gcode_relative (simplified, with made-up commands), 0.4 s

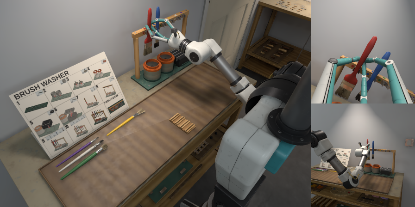R 721 -331 320, 99 5 9, 5 -100 -2, 12, tips 0 -17 199, 7 8 197, -7 8 197. Base. Camera -30 386 851, 49 -50 -72, -70 -71 2

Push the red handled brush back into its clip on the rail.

G91 G1 X6.1 Y0.4 Z0.4 A0.0 B0.0 C0.0 S0.0
